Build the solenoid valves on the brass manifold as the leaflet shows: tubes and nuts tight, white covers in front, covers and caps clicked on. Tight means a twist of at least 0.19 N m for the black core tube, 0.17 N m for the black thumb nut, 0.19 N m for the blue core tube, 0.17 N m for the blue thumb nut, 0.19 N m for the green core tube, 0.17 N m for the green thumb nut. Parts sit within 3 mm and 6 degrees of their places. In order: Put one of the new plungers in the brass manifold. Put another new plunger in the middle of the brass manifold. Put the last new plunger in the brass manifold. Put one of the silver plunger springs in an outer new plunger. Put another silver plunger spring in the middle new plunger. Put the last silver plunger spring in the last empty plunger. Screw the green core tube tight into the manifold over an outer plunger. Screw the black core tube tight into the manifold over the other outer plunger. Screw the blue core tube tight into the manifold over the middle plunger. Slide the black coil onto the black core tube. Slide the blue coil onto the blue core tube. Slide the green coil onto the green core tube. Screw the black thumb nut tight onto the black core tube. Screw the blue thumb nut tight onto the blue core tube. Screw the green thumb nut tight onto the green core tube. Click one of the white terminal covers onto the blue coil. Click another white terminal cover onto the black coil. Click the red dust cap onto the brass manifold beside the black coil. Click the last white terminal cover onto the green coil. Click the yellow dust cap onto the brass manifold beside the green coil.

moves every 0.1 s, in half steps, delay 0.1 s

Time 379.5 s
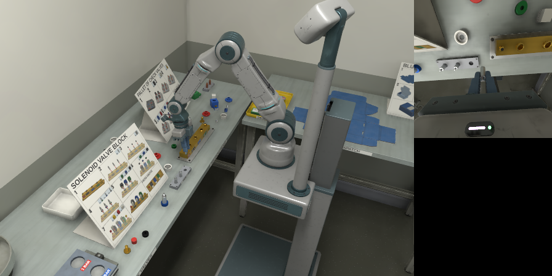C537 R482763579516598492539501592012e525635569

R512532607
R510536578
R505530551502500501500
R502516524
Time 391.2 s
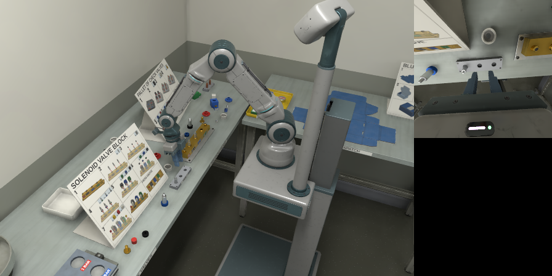C537 R474769555516598493539500592025e516640558

R494514453
R499506480
hold
hold
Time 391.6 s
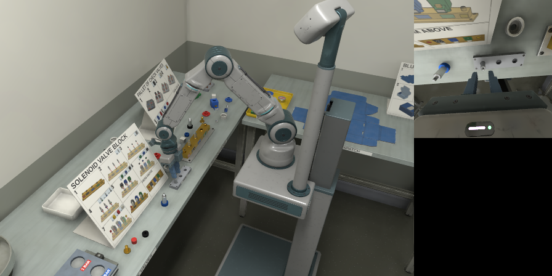C537 R472772544516598493539500592025e514643552

R500500500
R497508501
R497522503
R496534505
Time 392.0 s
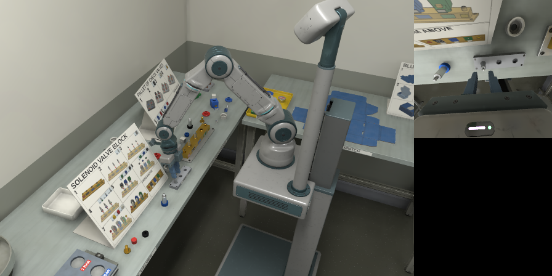C537 R472773544516598493539501592025e513643552

R496538505
R499534504
R499522502
R500510500
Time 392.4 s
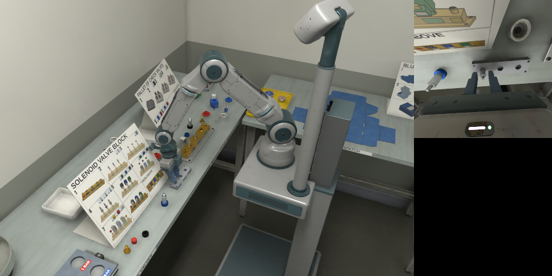C537 R471780545516598493539501592025e509648553

R500504500
hold
hold
R502500501500500500475
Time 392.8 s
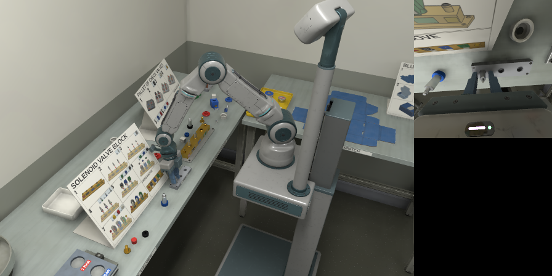C537 R471781545516598493539501592025e508649553

hold
hold
hold
hold
hold
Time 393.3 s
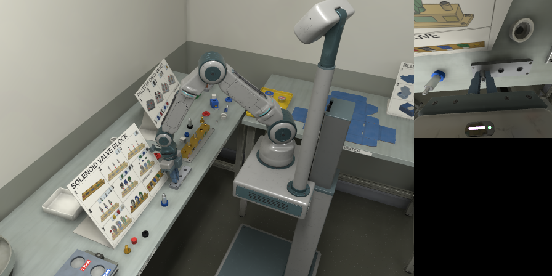C537 R471781545516598493539501592012e508649553

R499486502
R499470502
R502450511
R506436525
R511432551
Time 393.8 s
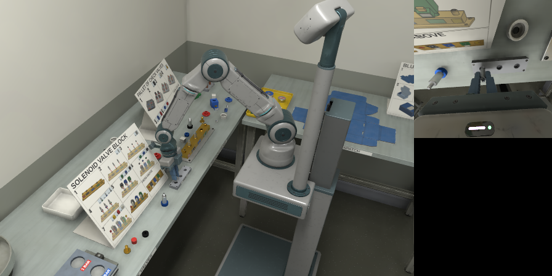C537 R471776545516598493539501592012e511645553

R519436577
R527444608
R533450627
R538458637
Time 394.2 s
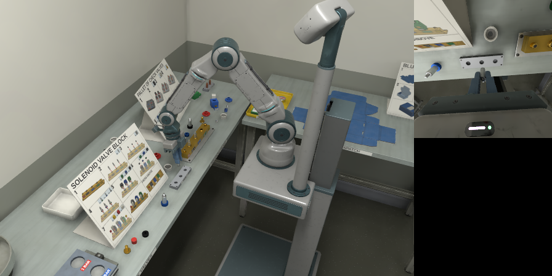C537 R475763560516599493539501592012e521637560

R541466640
R544472644
R544476644
R545488640
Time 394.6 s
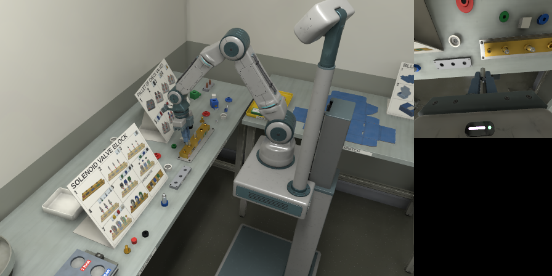C537 R483755589516598492539501592012e529633571

R545504635
R540528629
R536546624
R528560610
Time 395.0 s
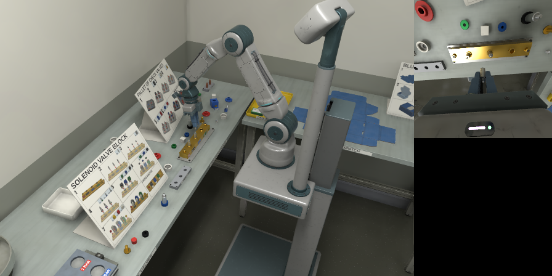C537 R492756616516598492539501592012e531635583

R522562593
R514552562
R508536537
R503518516
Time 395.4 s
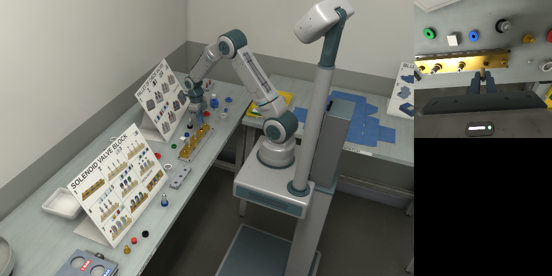C537 R497768636516598492539501592012e527644597

hold
hold
hold
hold
hold
